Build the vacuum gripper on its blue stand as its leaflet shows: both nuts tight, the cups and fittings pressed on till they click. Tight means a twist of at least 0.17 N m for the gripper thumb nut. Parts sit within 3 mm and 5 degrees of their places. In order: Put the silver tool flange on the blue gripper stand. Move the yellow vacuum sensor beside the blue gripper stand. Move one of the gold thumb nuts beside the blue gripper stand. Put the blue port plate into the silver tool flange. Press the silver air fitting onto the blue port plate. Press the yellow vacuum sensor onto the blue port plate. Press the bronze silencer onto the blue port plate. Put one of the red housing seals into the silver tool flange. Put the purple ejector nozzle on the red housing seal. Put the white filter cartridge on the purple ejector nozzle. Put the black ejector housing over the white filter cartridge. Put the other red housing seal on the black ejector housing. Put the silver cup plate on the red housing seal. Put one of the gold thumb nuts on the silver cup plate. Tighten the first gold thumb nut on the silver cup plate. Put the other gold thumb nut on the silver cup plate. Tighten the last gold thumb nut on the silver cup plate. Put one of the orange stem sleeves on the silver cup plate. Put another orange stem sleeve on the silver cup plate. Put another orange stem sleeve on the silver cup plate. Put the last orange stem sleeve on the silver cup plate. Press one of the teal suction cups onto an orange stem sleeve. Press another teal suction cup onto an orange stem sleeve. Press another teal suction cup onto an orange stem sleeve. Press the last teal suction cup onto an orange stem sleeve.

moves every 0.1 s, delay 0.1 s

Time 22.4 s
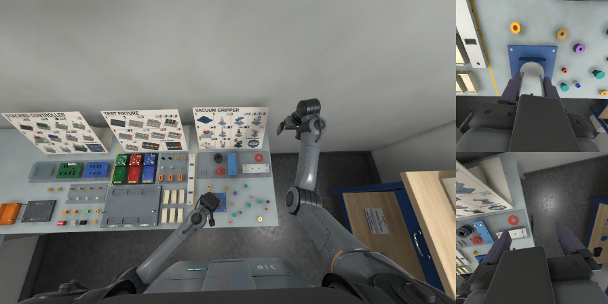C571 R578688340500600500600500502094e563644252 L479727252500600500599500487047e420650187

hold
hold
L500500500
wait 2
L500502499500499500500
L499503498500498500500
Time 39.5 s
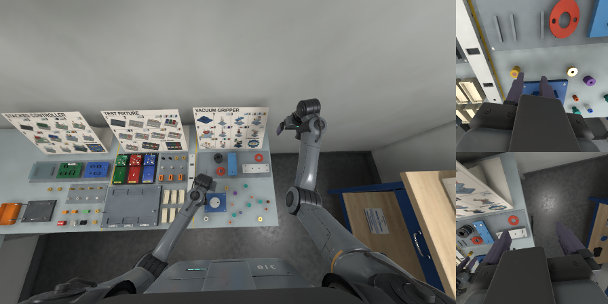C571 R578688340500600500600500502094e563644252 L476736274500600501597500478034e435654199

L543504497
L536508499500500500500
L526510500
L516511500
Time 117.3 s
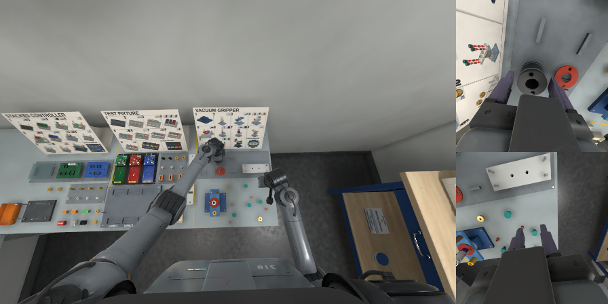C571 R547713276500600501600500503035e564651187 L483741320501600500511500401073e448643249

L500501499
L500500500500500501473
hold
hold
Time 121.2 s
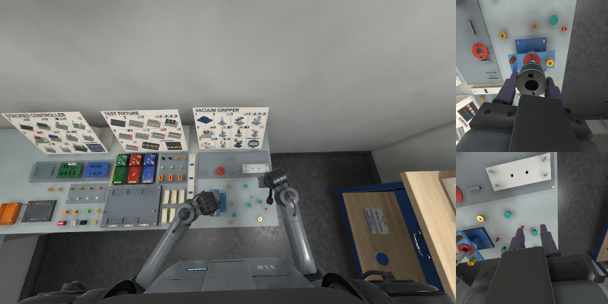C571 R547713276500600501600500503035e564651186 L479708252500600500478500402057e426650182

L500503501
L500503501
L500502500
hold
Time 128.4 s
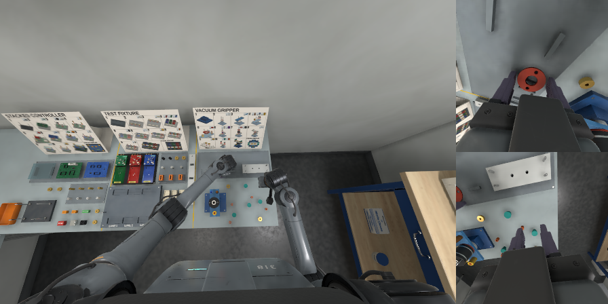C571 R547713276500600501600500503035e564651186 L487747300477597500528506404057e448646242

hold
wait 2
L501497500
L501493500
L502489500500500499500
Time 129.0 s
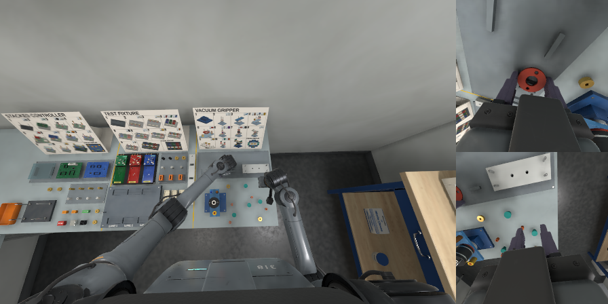C571 R547713276500600500600500503035e564651186 L487746300478597500528506404057e447647241

L502485498
L501482494500500499500
L500480490500500498500
L499477484500500497500
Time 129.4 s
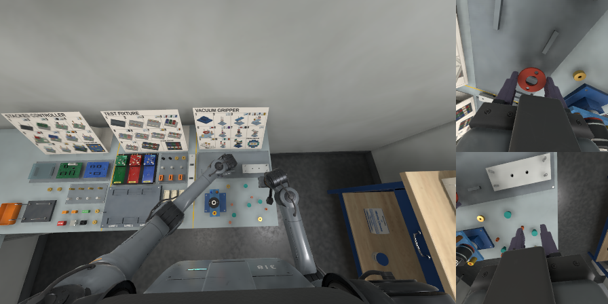C571 R547713276500600500600500503035e564651186 L488738298479598500528506404057e442650236

L498475479500500497500
L497473474500499497500
L496472469500499496500
L494472464500500495500
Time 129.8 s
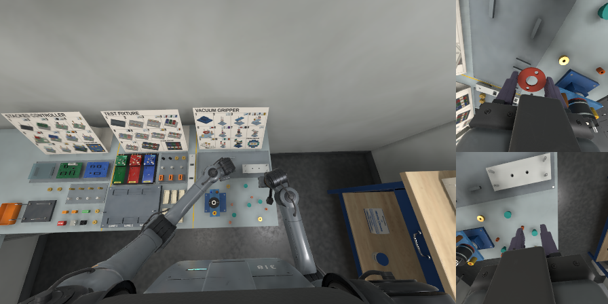C571 R547713276500600500600500503035e564651186 L487727288485599501529505404057e435654220

L493472460499500495500
L493472458499500496500
L492474457500500496500
L492478459500500495500
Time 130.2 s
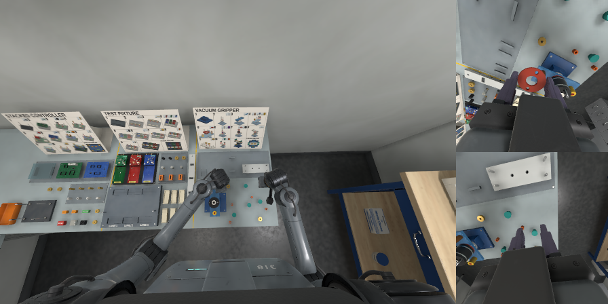C571 R547713276500600500600500503035e564651186 L484714271492600501529503404057e429654199

L492483461499500496500
L493489466500499497500
L494497472500499497500
L496508483
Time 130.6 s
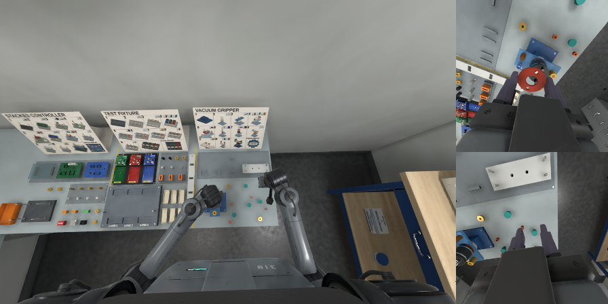C571 R547713276500600500600500503035e564651186 L480707255498600501530501404057e423650185

L499515492500500498500
L500514499
L500511500
L500506501
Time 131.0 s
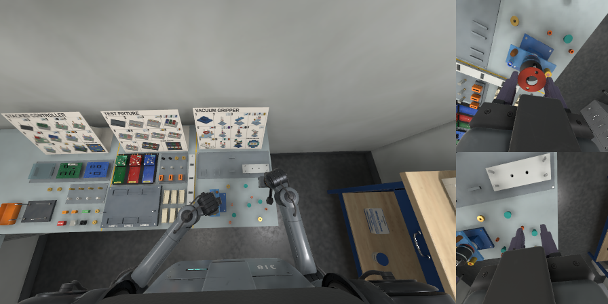C571 R547713276500600500600500503035e564651186 L480713251501600501530501405057e420650185

hold
hold
hold
L499501501
L499503501
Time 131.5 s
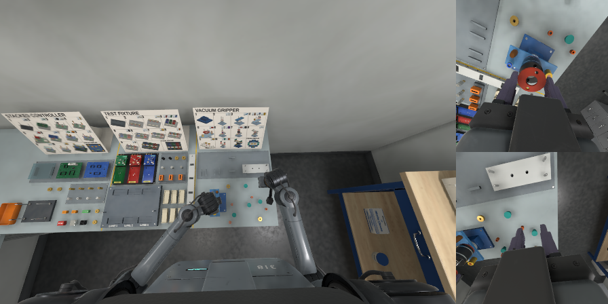C571 R547713276500600501600500503035e564651186 L480714252501600501530501404057e420650185

L499504501
L500504500
L500504500
L500504500
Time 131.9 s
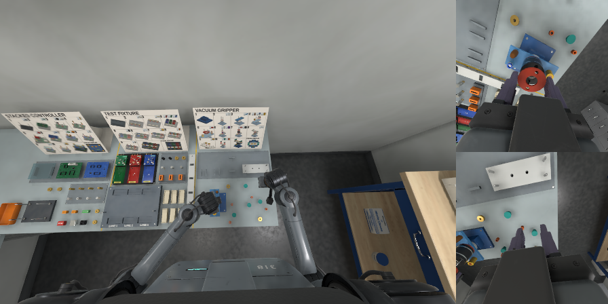C571 R547713276500600501600500503035e564651186 L479715252501600501530501404057e419650186

hold
hold
L500500500
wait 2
L500503500
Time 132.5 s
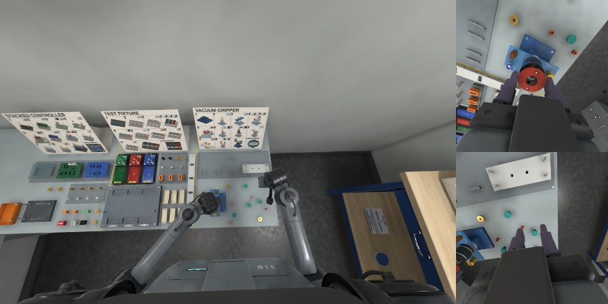C571 R547713276500600501600500503035e564651186 L479716252501600501530501404057e419650186

L500506500
L499509500
L499510500
L500508500
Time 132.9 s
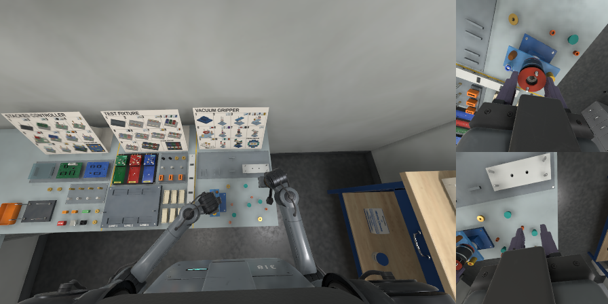C571 R547713276500600501600500503035e564651186 L479720252501600501530501404057e418650188

L500505500
hold
hold
L500502500500500500514
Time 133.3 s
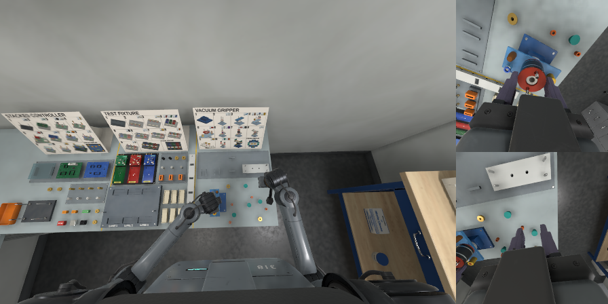C571 R547713276500600501600500503035e564651186 L479721252501600501530500404057e418650188

hold
hold
hold
hold
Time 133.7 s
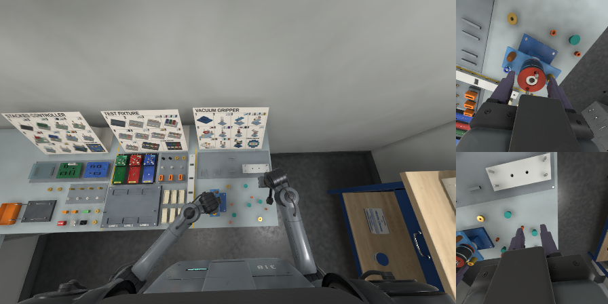C571 R547713276500600501600500503035e564651186 L479722252501600500530500404071e418650188

hold
R500500501500499500536 L500498500
R499499505500493500500 L500491500
R498498510500487500500 L499483500500499500500
R498500513500483500500 L497477501500497500500
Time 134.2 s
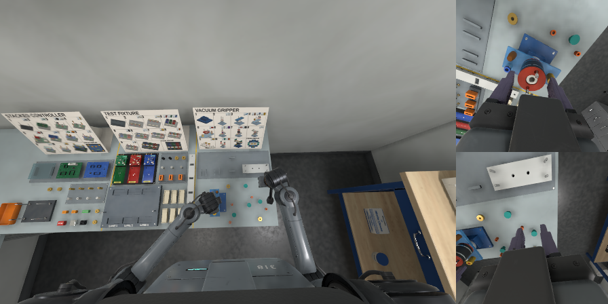C571 R547713277500600501599500510035e563652189 L479719252501600501530500405071e419650186

R498504515500482500500 L492475502500493501500
R498507515499482500500 L483477505500489501500
R498507515500482500500 L473482508500485500500
R498508514500481500500 L469487509500483500500
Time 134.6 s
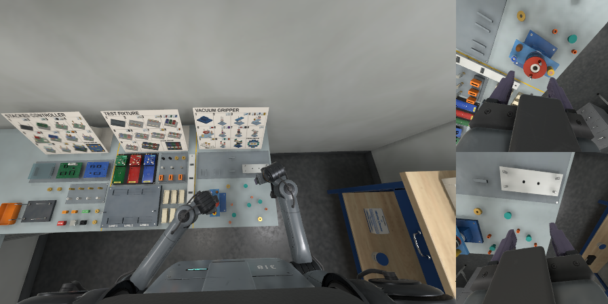C571 R546715284500600500593500537071e561653196 L473708254500600501542501409071e423648178

R499509514500482500500 L469492508500483500500
R498510515500482500500 L467495510500483500500
R498510513500482500500 L466497510500483500500
R498509512500482500500 L466497510500483501500
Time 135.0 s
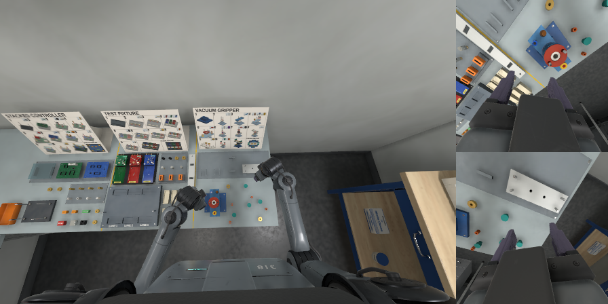C571 R545719290500600500579500562071e562654204 L459705258501600500564500423071e431646171

R497510513500482500500 L466497510500483501500
R497510513501482500500 L466499510500483501500
R499510512501482500500 L466501510500483500500
R499511511500482500500 L465501509500483500500
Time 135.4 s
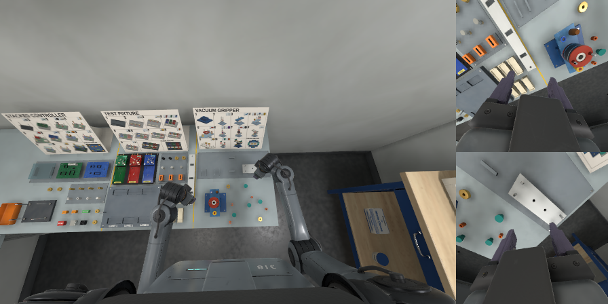C571 R543723295500600500559500581071e566654211 L444704262500600500582500443071e440647172

R498512512500481501500 L465501509500483501500
R498513511500481501500 L466501509500483501500
R499513510500482500500 L467503509500483501500
R500513510500482500500 L467505510500483501500
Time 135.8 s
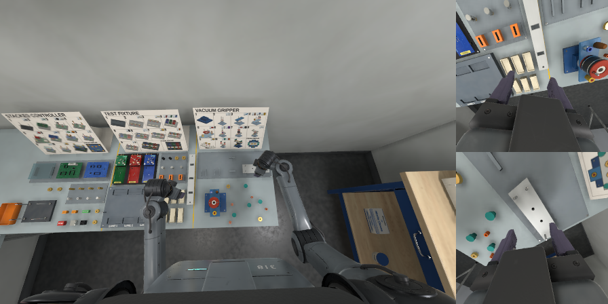C571 R542730301500600500530500595071e570654220 L426705266500600500595500470071e446649178

R499513509500482500500e513496522 L467506511500483500500
R499514507500482500500 L470509510500483500500
R500515504500483500500 L473512508500484501500
R499515501500489500500 L479514505500487501500
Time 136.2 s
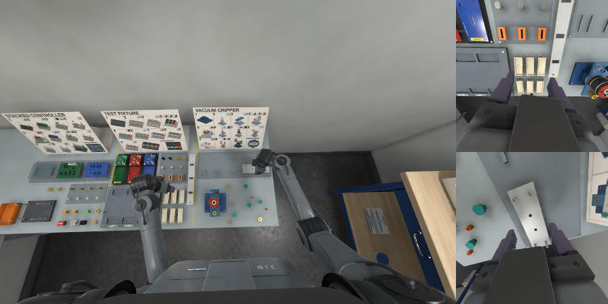C571 R542735304500600500506500600071e575651229 L414708270501600500600499492071e447651186

R499513500500495500500 L488514503500491500500
R500507500 L496509502
R500502500 L499503501501499501500
hold
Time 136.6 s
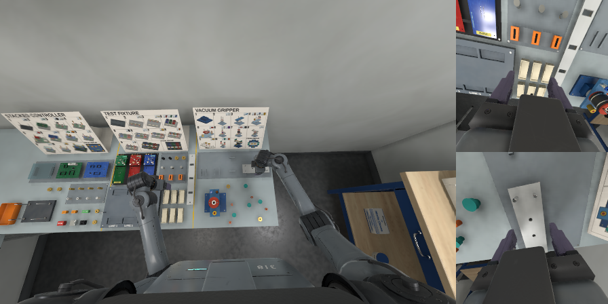C571 R542739304500600500498500600071e576651231 L410713272500600500600500503071e446652188

L500500499500500500500
hold
R500501501
R500507501
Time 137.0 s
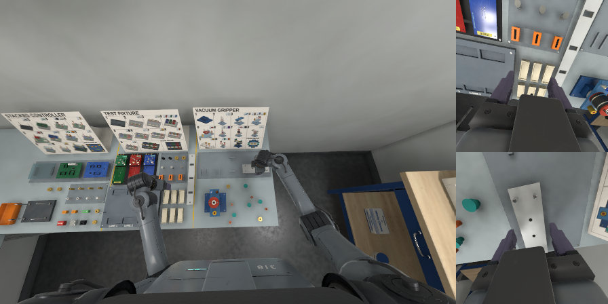C571 R542740304500600500498500600071e576651231 L410713271500600501600500504071e446652188

R501513501
R501514501
R501510501
R500505501
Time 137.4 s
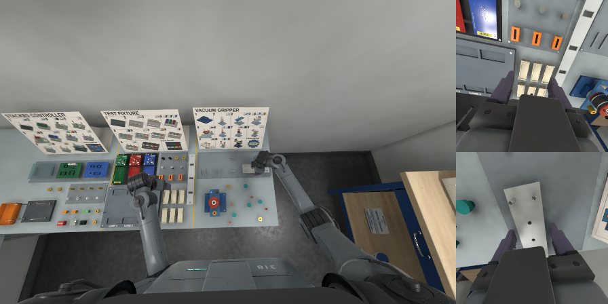C571 R542745304500600500498500600071e576650234 L410713271500600501600500503071e446652188

hold
hold
R500500499500500500473
hold
hold
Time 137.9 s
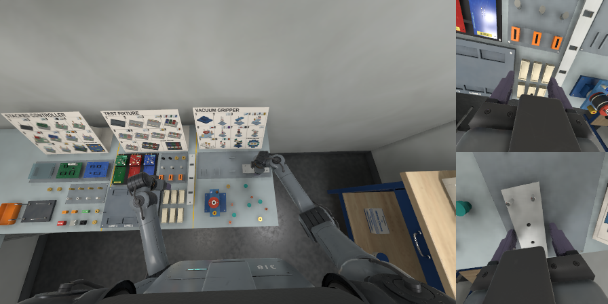C571 R542745304500600500498500600071e576650234 L410713271500600501600500503071e446652188

hold
hold
hold
hold
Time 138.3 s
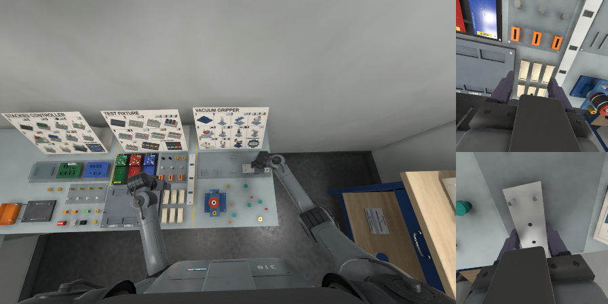C571 R542745304500600500498500600056e576650234 L410713271500600501600500503071e446652188

hold
R500494500
R499487499
R494479496
R486472491500500501500
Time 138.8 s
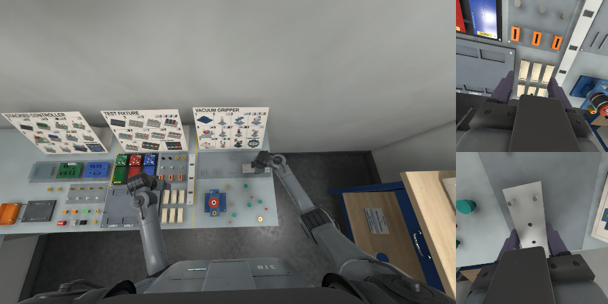C571 R541740303500600500498500600056e576651231 L410713271500600501600500503071e446652188

R478471483
R471473476
R468475474
R466475474
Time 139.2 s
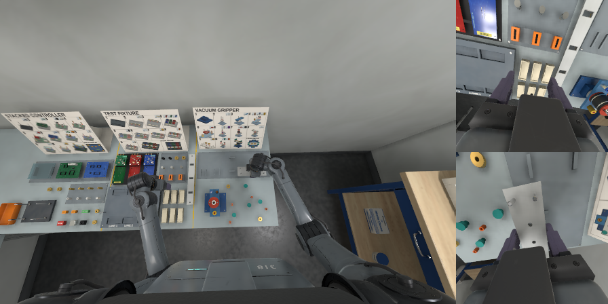C571 R529728294500600500498500600056e570654220 L410713271500600501600500503071e446652188

R465476473
R464478471
R464479470
R464480470
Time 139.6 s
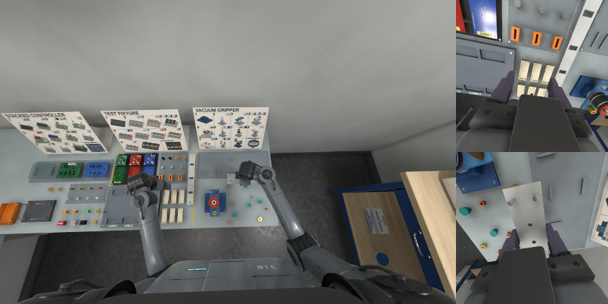C571 R514718281500600500498500600056e562655210 L410713271500600501600500503071e446652188

R463481470500499500500
R463482470
R463484470
R463485471
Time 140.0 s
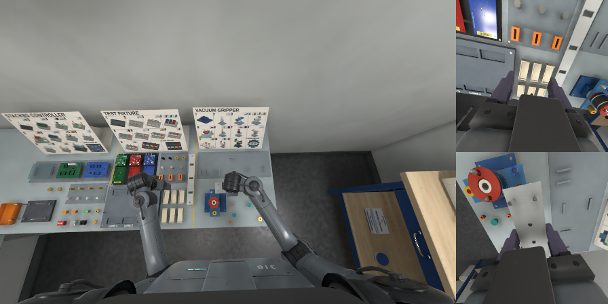C571 R498711268500600500498500600056e557654205 L410713271500600501600500503071e446652188

R465487472
R467489474
R470495477
R475501481
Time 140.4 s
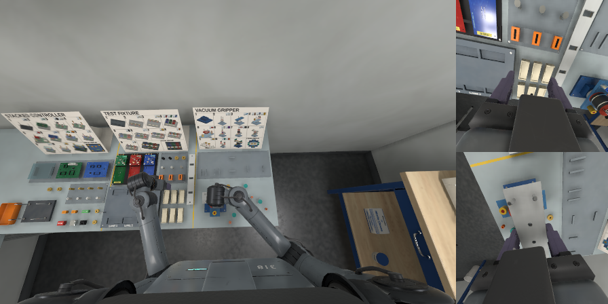C571 R483706256500600500497500600056e554654205 L410713271500600501600500503071e446652188

R485508488
R493513494
R498512498
R499509499
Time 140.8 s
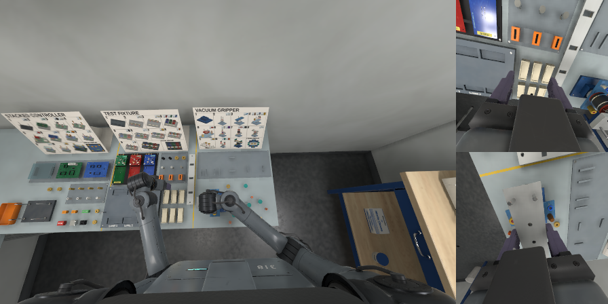C571 R479711252500600500497500600056e555654209 L410713271500600501600500503071e446652188

hold
R500501500
hold
hold
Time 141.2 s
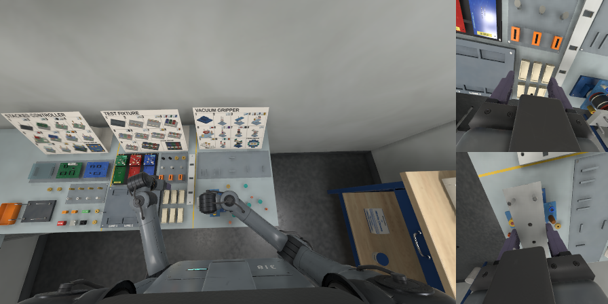C571 R478713252500600500497500600056e555654210 L410713271500600501600500503071e446652188

R500501500
R500503499
R500504499
R500504500
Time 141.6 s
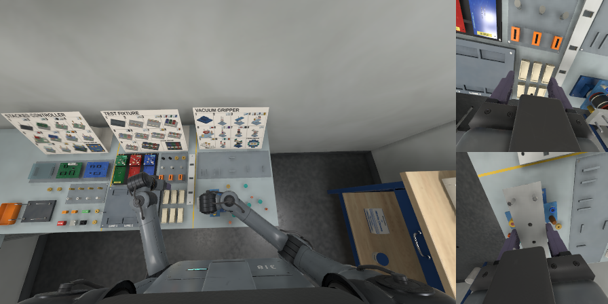C571 R478714252500600500497500600056e556654211 L410713271500600501600500503071e446652188

R499503500
R499502500
hold
R500500500
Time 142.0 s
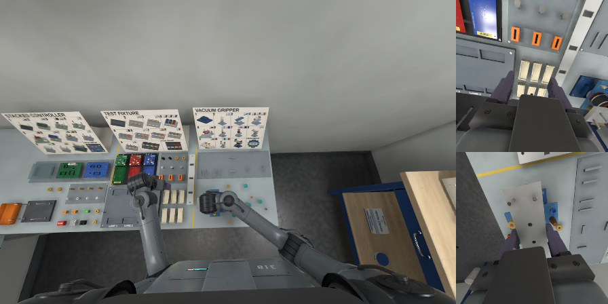C571 R478716252500600500497500600056e556654212 L410713271500600501600500503071e446652188

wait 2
R500502500
R499504499
R499506499
R500507499
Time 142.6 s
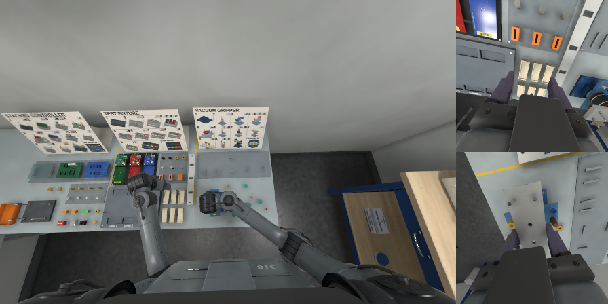C571 R478717252500600500498500600056e557654214 L410713271500600501600500503071e446652188

R500506499
R499503500
R499501500
hold
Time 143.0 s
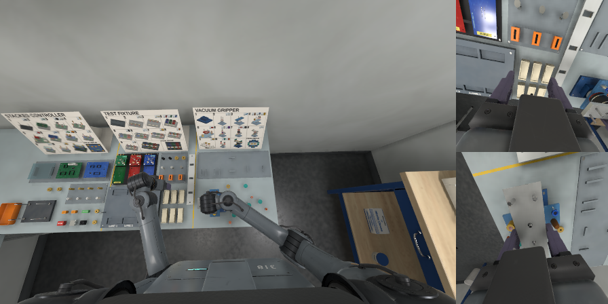C571 R478719252500600500498500600056e557654215 L410713271500600501600500503071e446652188

hold
R499501499500500501514
R499501499500500501512
hold
hold
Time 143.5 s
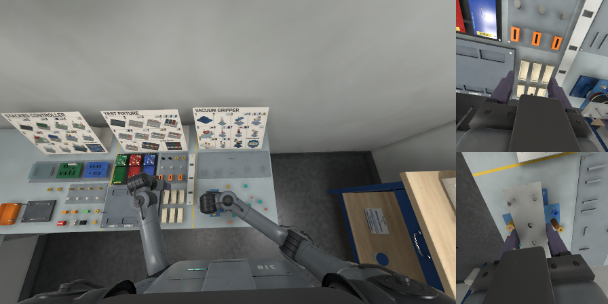C571 R478719252500600500498500600068e557654215 L410713271500600501600500503071e446652188

hold
hold
R500496500
R500488500
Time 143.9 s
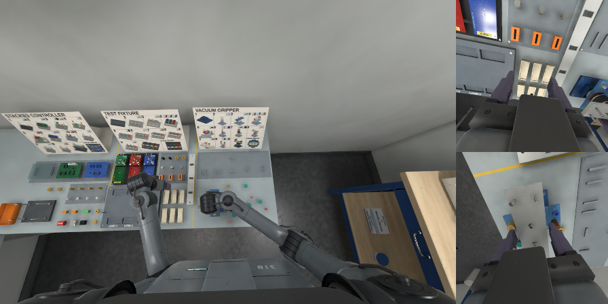C571 R478719252499600500498500600068e558654214 L410713271500600501600500503071e446652188

R501478502500501500500
R503472505500504499500
R509475512500507499471
R517485521500509500500
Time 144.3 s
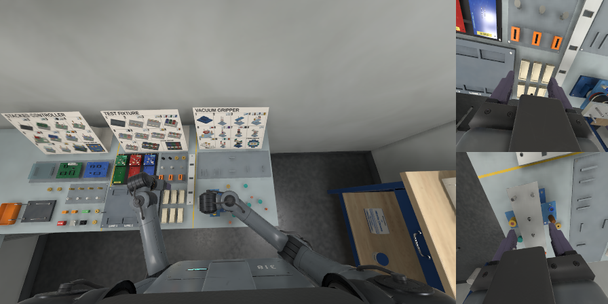C571 R479710253500600500502500600068e554654207 L410713271500600501600500503071e446652188

R524499529500511500500
R527515534500513500500
R526529533500514500500
R523538529500514500500
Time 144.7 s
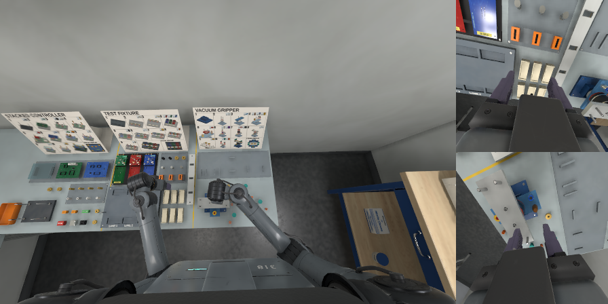C571 R490712267499600500519500598039e557655210 L410713271500600501600500503071e446652188

R518543522500514500500
R512545515501514500500
R508544509501513500500
R504538504501510500500
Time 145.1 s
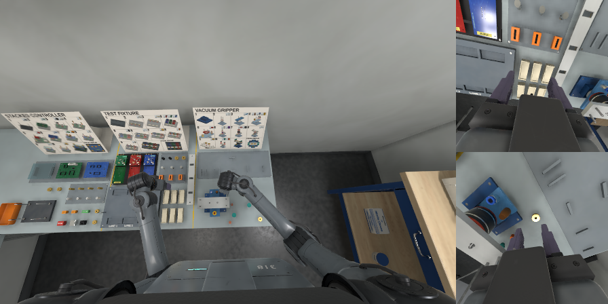C571 R497731275500600500540500592039e563654220 L410713271500600501600500503071e446652188

R501529501500507500500
R501520500
R500512500
hold
